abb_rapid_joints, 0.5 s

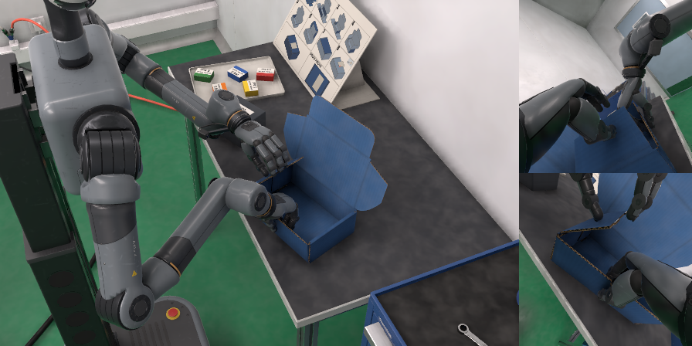R joints -14 33 -31 128 10 -61 17, 421 -149 39, 0 0 -100, 91 40 0, 0, tips 17 39 123, 24 53 125, 6 53 124, -13 52 120. L joints 17 47 -58 108 -35 13 72, 437 -56 143, 24 -64 -73, -25 68 -68, 38, tips 17 -22 123, 26 -75 124, 6 -78 124, -15 -74 121. Torso joints 763. Base. Camera 51 -1138 1271, 22 67 -70, 94 -33 -2
T_ROB_R: MoveAbsJ [-13.7,32.5,-31.0,127.5,9.6,-61.4,16.9], vmax, fine, tool0;
T_ROB_R: g_MoveTo 0.0;
T_ROB_R: Set_thumb [17.2,38.8,123.4];
T_ROB_R: Set_index [24.0,53.1,124.7];
T_ROB_R: Set_middle [5.6,52.8,124.3];
T_ROB_R: Set_ring [-13.0,52.0,120.4];
T_ROB_L: MoveAbsJ [17.2,47.1,-58.0,107.9,-35.0,12.6,72.0], vmax, fine, tool0;
T_ROB_L: g_MoveTo 37.9;
T_ROB_L: Set_thumb [17.3,-22.1,123.0];
T_ROB_L: Set_index [26.1,-75.3,124.5];
T_ROB_L: Set_middle [5.6,-77.6,124.4];
T_ROB_L: Set_ring [-15.0,-73.8,121.2];
Set_torso [763.0];
Set_base [0.0,0.0,0.0];

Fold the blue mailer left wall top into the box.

T_ROB_R: MoveAbsJ [-13.7,32.5,-31.2,127.1,9.7,-61.3,16.8], vmax, fine, tool0;
T_ROB_R: Set_thumb [20.7,58.5,116.0];
T_ROB_R: Set_index [23.0,40.4,119.9];
T_ROB_R: Set_middle [5.6,48.9,122.5];
T_ROB_R: Set_ring [-13.1,50.2,119.3];
T_ROB_L: MoveAbsJ [20.9,51.0,-62.3,108.1,-37.6,10.2,77.4], vmax, fine, tool0;
T_ROB_L: g_MoveTo 11.3;
T_ROB_L: Set_thumb [17.4,-33.8,120.9];
T_ROB_L: Set_index [24.8,-65.3,123.1];
T_ROB_L: Set_middle [5.6,-69.4,123.7];
T_ROB_L: Set_ring [-14.8,-67.4,121.1];
